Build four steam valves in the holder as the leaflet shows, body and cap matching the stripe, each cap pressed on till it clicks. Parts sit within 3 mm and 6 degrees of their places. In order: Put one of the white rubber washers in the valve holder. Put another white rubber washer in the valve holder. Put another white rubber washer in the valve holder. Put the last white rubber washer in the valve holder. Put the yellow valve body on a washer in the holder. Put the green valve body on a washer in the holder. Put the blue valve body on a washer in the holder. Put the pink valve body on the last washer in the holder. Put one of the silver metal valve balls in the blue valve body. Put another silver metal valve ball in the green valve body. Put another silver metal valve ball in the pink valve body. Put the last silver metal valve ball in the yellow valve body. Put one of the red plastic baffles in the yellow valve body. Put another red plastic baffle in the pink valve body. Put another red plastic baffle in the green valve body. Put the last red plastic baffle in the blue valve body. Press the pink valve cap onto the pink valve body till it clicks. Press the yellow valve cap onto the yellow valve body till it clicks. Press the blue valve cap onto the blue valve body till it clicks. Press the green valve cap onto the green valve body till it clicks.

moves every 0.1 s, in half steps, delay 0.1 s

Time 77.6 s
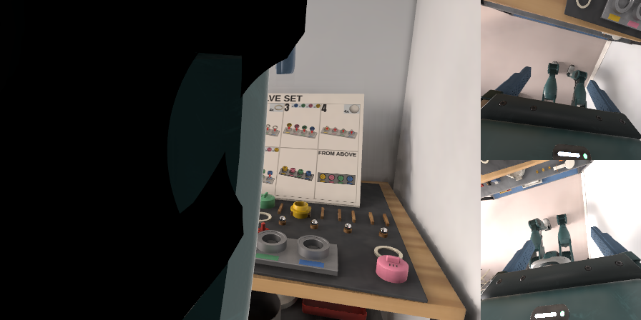C515 R489499313500600500596500473110e532434252 L424524354500600500596500473110e352486350

hold
B502501504
B507504514
B515509528
B522514542
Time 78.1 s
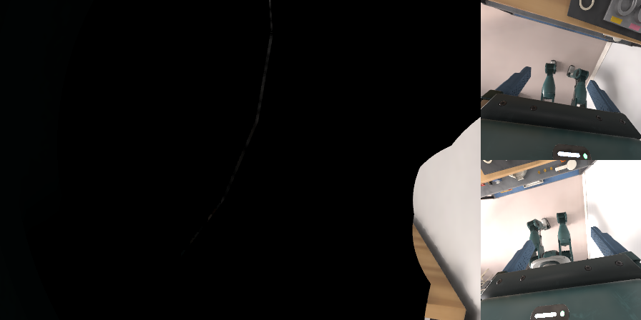C515 R486499318500600501597500477110e531434260 L419524357499600501597501478110e347486350

B527518554
B531521563
B534523569
B536524572
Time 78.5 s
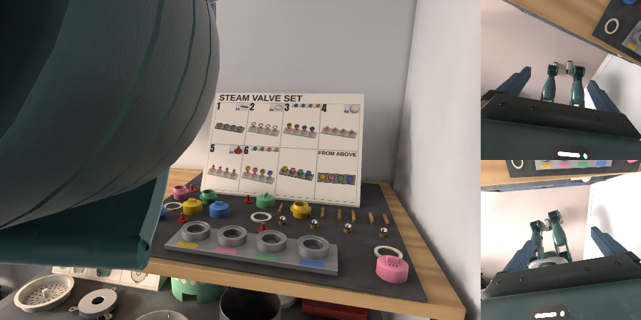C515 R467499343500600501600500495110e522434293 L394524369499600501600501496110e324486348

B536525572
B534524569
B531521564
B527518556
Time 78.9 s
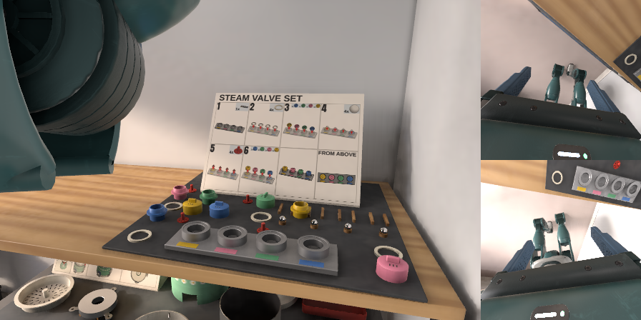C515 R439499366500600500599500517110e504434329 L362525376500600500599500517110e299486341

B522515546
B517511533
B510506519
hold
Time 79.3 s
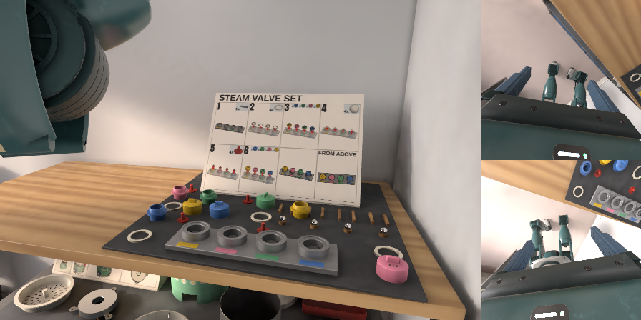C515 R423499376500600500596500527110e492434346 L346525377500600500596500528110e287486335

hold
hold
hold
hold
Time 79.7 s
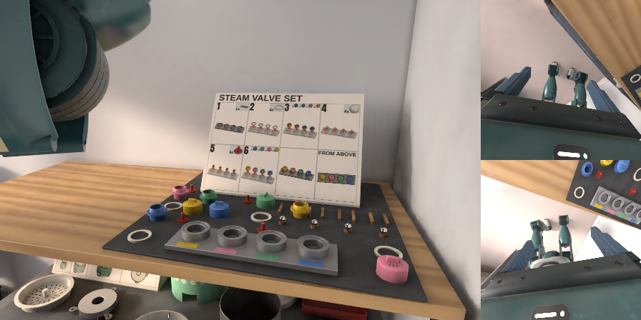C515 R424499375500600500596500527110e492434345 L347524377499600500596500527110e287486335

hold
hold
R510502511500500500494e513514512
R526506525500498500487e529532528
R542520540e544552539
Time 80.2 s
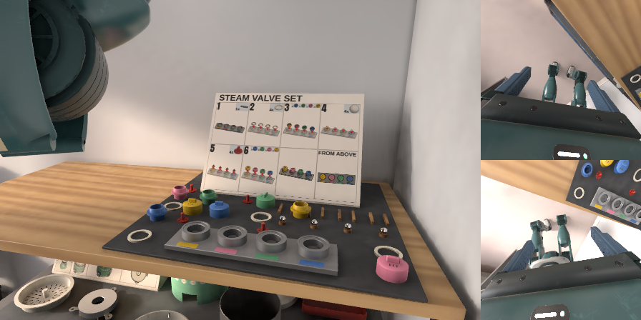C515 R425499377500600501596500527102e495437348 L347524377499600500596500527110e287486335

R552536549500498500493e546556534
R552556549e539550524
R545572541500500500493
R536584534
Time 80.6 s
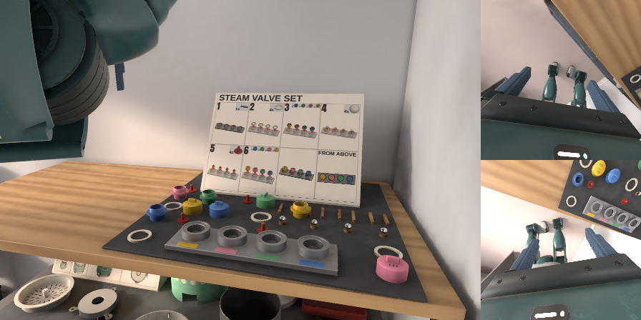C515 R436508387500600500596500528086e504449355 L347524377499600500596500527110e287486335

R528590526500498500494
R522594520
R517596517502498499493
R513596512
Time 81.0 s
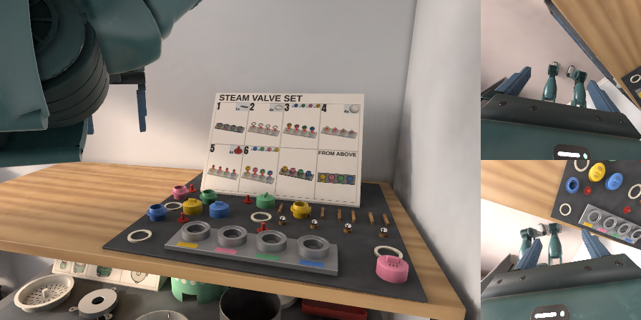C515 R443532393500600500596500529071e507456360 L347524377499600500596500527110e287486335

R510596509500498500494
R508598505
R506598504500500500493
R503594503
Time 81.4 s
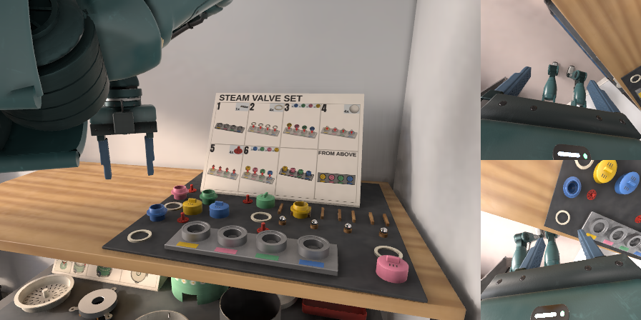C515 R444551395500600500595500530060e504462367 L347524377499600500596500528110e287486335

R503588503501498502500
R503568501
R500544500
R500520500
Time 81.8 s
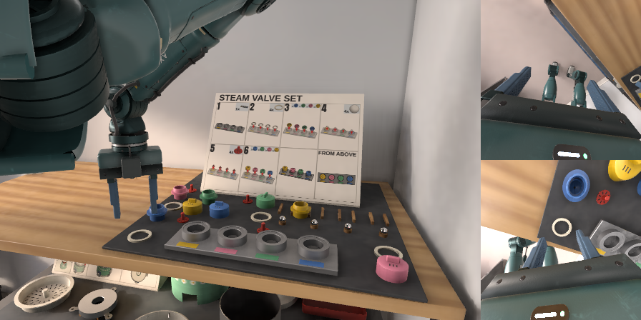C515 R445568395500600500595500531058e500467374 L347524377499600500596501527110e287486335

R500506500
hold
hold
hold
R503510501
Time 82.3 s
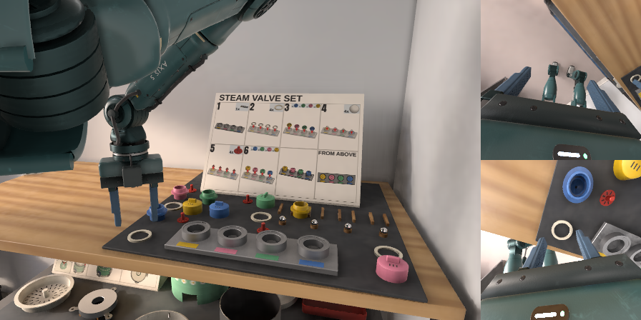C515 R445570395500600500595500531058e499467374 L347524377499600500596500527110e287486335

R503522501500500500503
R503530501
R503530501
R503524501
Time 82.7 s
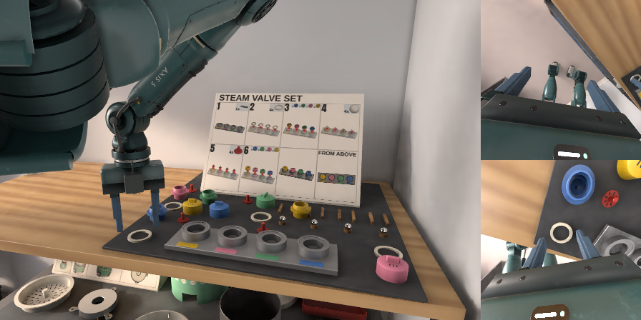C515 R446575395500600500595500531058e498470377 L347524377499600500596500527110e287486335

R500516500500500500503
R500510500500500500503
R500506500500500500496
R500502500
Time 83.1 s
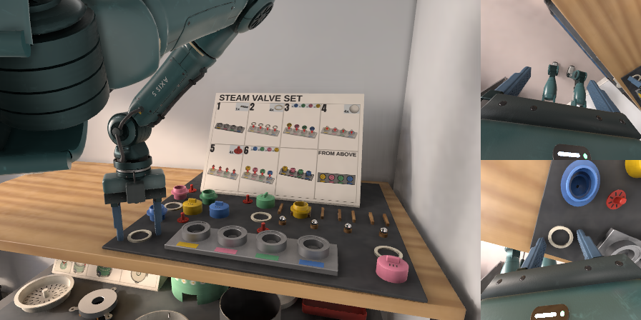C515 R446578396500600500595500531061e497471378 L347524377499600500596500527110e287486335

hold
hold
R500500500500500500479
hold
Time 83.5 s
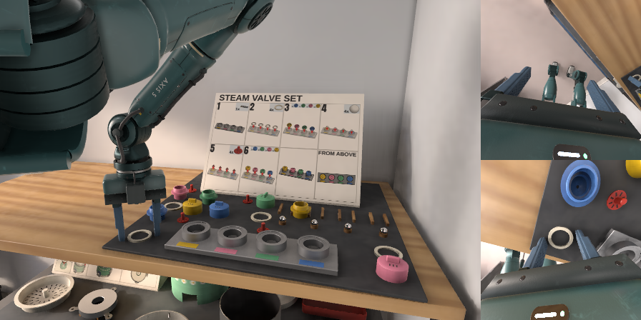C515 R446578396500600500595500531052e497471378 L347524377499600500596500527110e287486335

hold
hold
R500492500
R500480500e513496489
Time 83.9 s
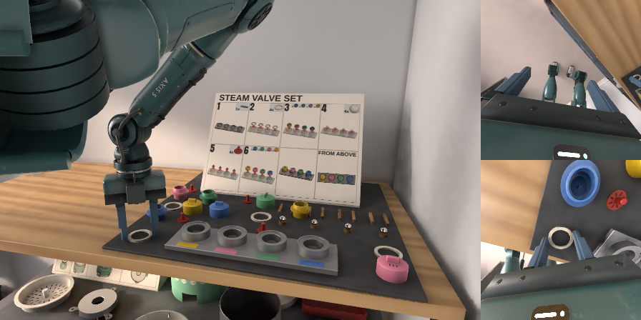C515 R446578396500600500595500530046e497471377 L347524377499600500596500527110e287486335

R515462499
R537448495
R559448492
R578462491
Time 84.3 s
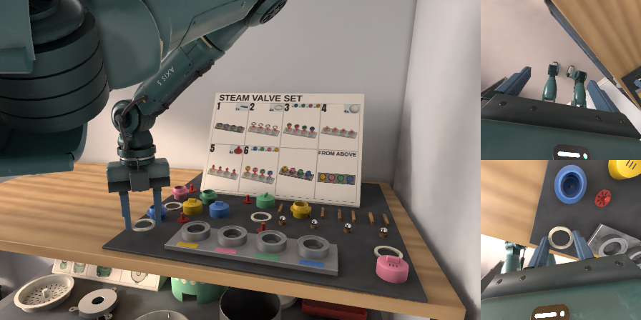C515 R451569395500600500595500530046e508469367 L347524377499600500596500527110e287486335

R583478489
R583490489501500497500
R573496491e567566421
R553498494e545562441
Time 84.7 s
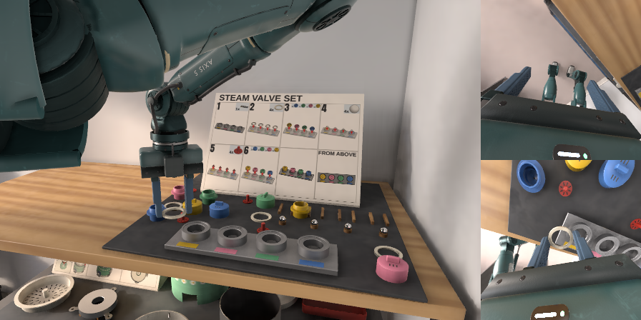C515 R469564392499600500595500530046e525480349 L347524377500600500596500527110e287486335

R533500497499500498500
R516502498
hold
hold
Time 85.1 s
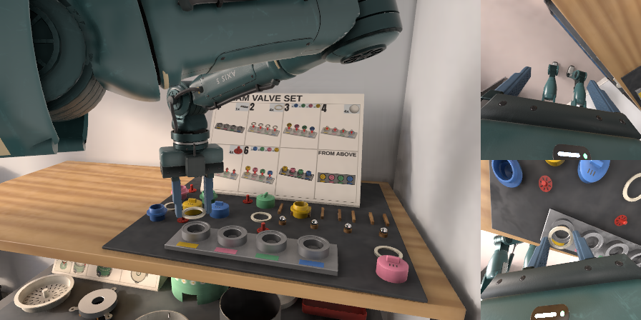C515 R474564391500600500595500530046e528484344 L347524377500600500596500528110e287486335

hold
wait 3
R502510499
R503522497
R503526497
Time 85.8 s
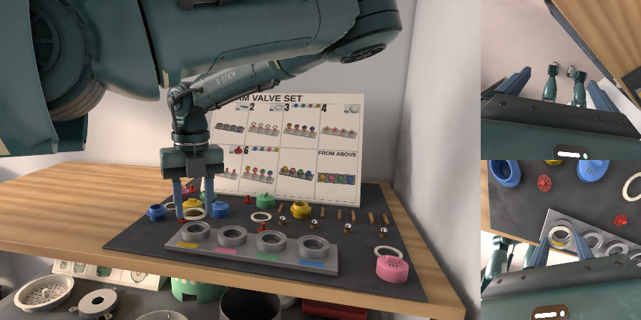C515 R475566391500600500595500530046e528485345 L347524377499600500596500527110e287486335

R502522499e499506504
R500516500e496494508
R501512502e496488508
Re498492505
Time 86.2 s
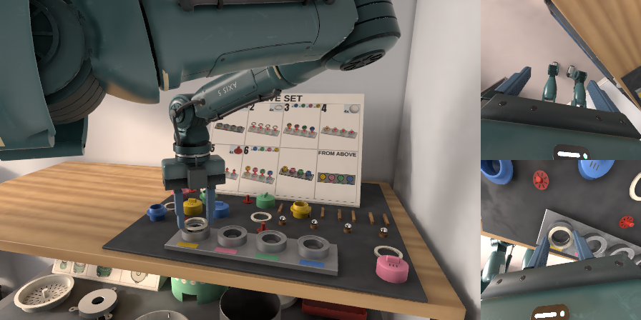C515 R475571391500600500595500530046e527485346 L347524377499600500596500527110e287486335

R500504500500500500514
R498502501500500500509
hold
hold
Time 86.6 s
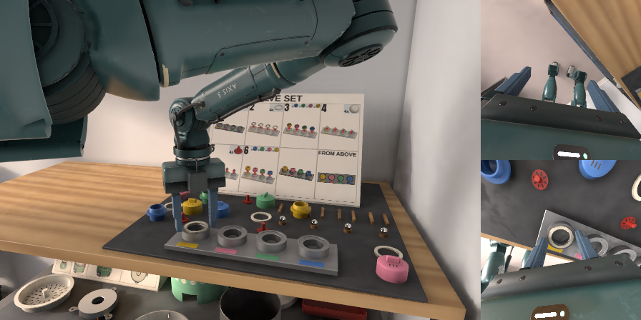C515 R475571391500600500595500530055e527485347 L347524377499600500596500527110e287486335

R500498500
R499486503
R495474510
R489478527e480462526
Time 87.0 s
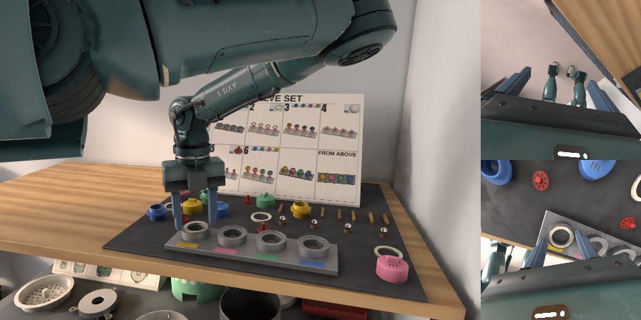C515 R475568392500600500595500530055e527484347 L347524377499600500596500527110e287486335

R481488543500502500500e461444550
R474490552e451450560
R468492565500504500500
R461498580500506500505
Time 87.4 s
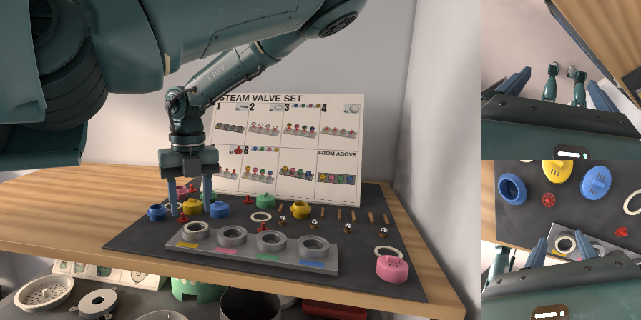C515 R470566404501600500596499529055e517473359 L347524377499600500596501527110e287486335

R455500588500506500500
R456500590501504502503
R457504588501504502500
R460510583502506499500
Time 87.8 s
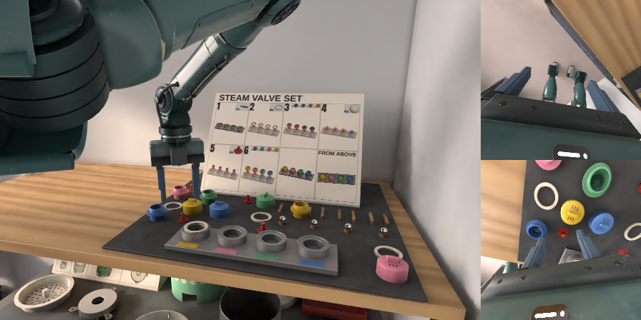C515 R461566421500600499597500525058e501471375 L347524377499600500596501528110e287486335

R471518561502506499500
R486522537
R495516517
hold
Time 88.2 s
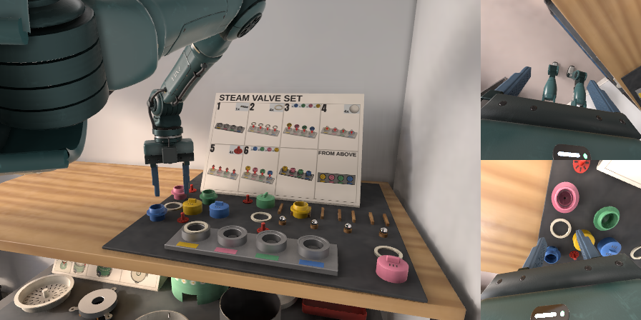C515 R455570432500600499597500522058e492474382 L347524377499600500596501527110e287486335

hold
hold
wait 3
R502500499
hold
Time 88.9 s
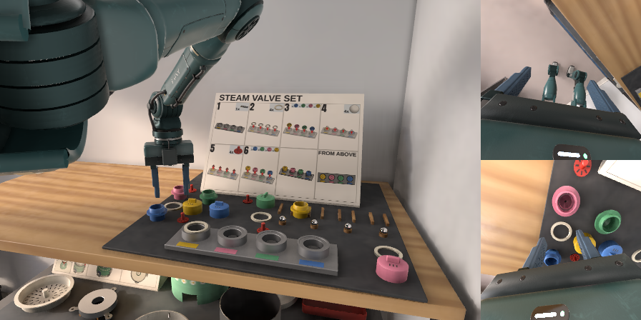C515 R455570432500600500597500522058e493474381 L347524377499600500596500527110e287486335

R502500499
hold
hold
R502510499
R502522499500502500503
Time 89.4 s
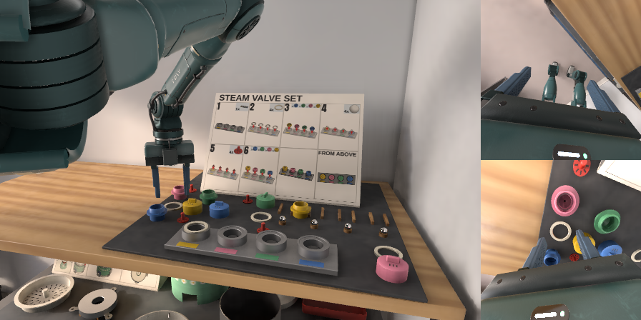C515 R456570432500600500597500522058e493474381 L347524377499600500596500527110e287486335

R502528499
R500526500
R500522500500500500496
R500516500
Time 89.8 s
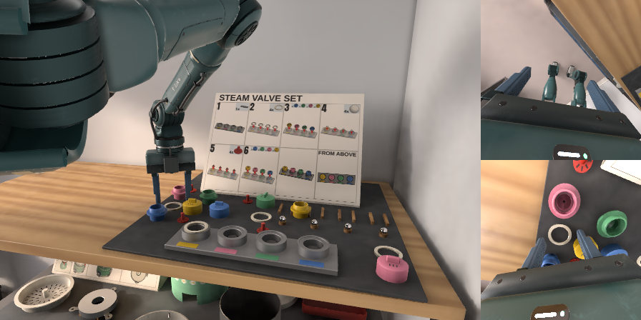C515 R456576432500600500598500522057e491477383 L347524377499600500596500527110e287486335

R500510500e492498503
R500504500
hold
hold
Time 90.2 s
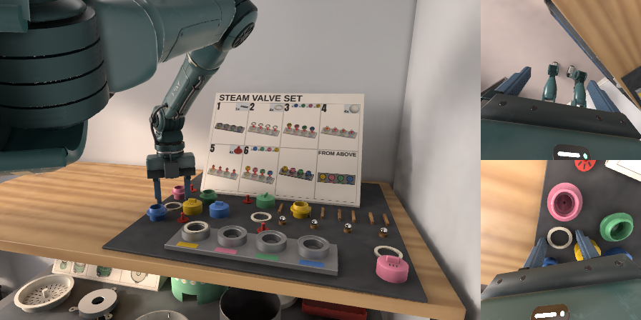C515 R456578432500600500598500522057e490477384 L347524377499600500596500527110e287486335

R500500500500500500479
hold
hold
hold
hold
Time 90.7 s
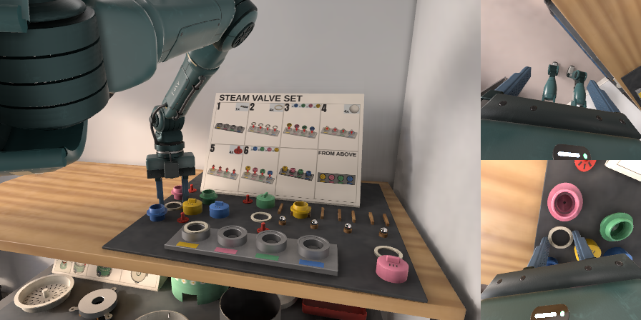C515 R456578432500600500598500522045e490477384 L347524377499600500596500527110e287486335

hold
R500492500
R500478500
R506458494
R514438484
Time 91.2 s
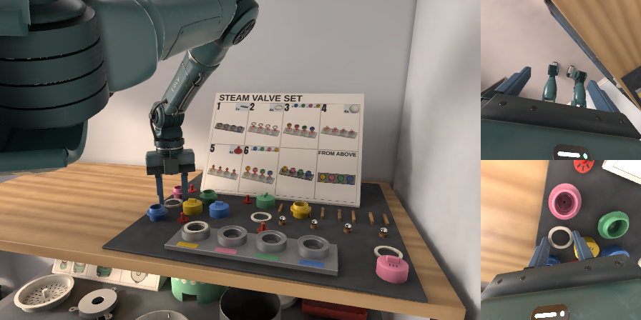C515 R456573431500600500598500522045e492474382 L347524377499600500596500527110e287486335

R528440466
R546460445500502500500
R560480430500504500500
R562490425498504501500
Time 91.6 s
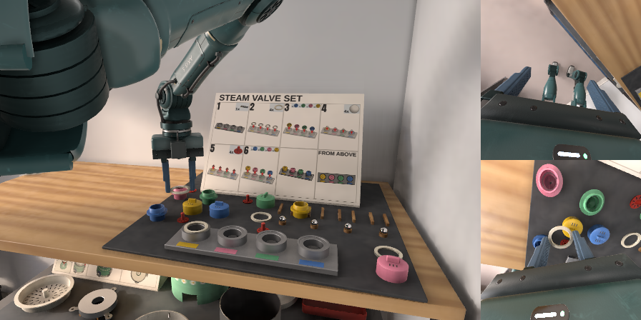C515 R465563420500600501598500520045e505468370 L347524377500600500596500527110e287486335

R562494425497504499500
R562498425499504498500
R558500430499504498500e577550413
R547502443e558548426
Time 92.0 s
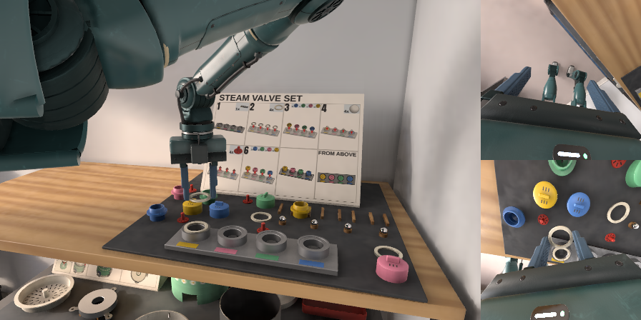C515 R479563403500600501599500517045e522475352 L347524377500600500596500527110e287486335

R540502452497504499500e532510442
R541500449e510462450
R552500439499504498500e496428446
R554502438500506500500e489428451
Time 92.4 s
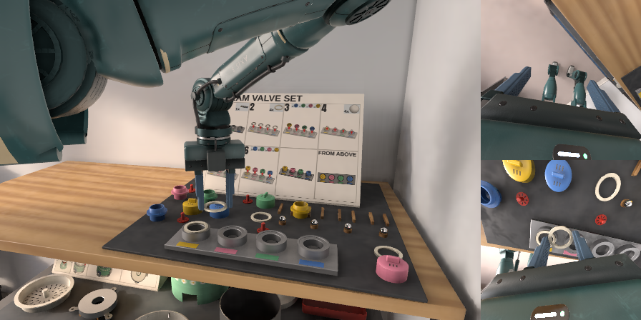C515 R487563392500600500599500516045e525469340 L347524377500600500596500528110e287486335

R539508454
R522512473
R510508488497502499500
hold
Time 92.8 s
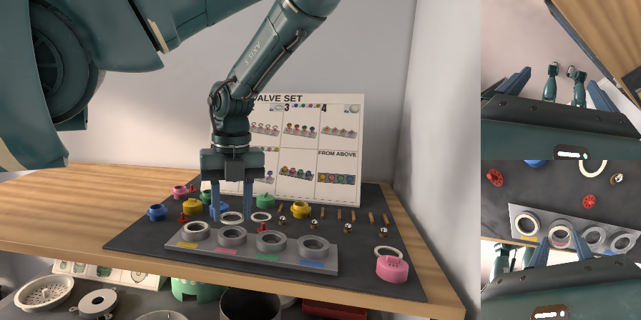C515 R493565385500600500599500513045e524463335 L347524377499600500596500527110e287486335

hold
hold
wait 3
R500510500
R498520501
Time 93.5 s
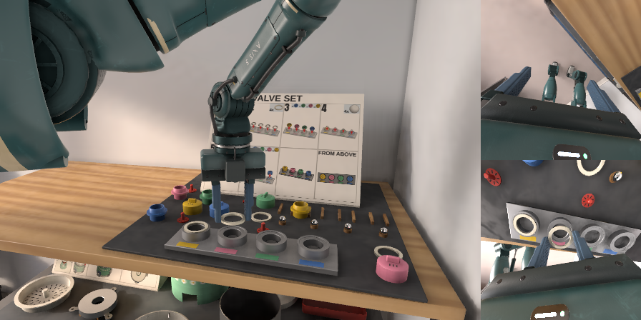C515 R493566385500600500599500513045e524464335 L347524377499600500596500527110e287486335

R498524501
R500522500
R500518500
R500512500
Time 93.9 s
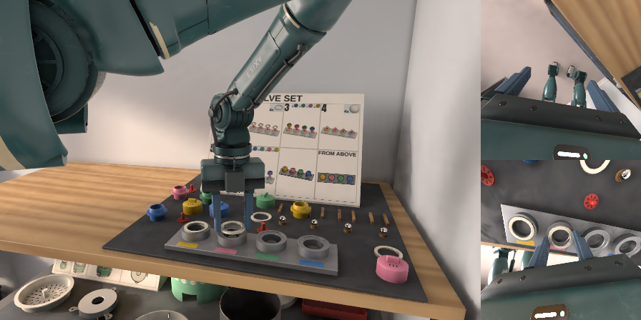C515 R493570385500600499599500513045e525467337 L347524377499600500596500527110e287486335

R500506500
R500502500500500500515
R500500500500500500510
R500500500
hold
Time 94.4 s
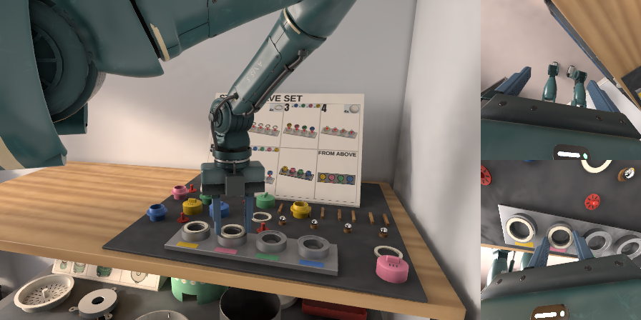C515 R493571386500600500599500513045e525468338 L347524377499600500596500527110e287486335

hold
hold
R500498500
R501488504
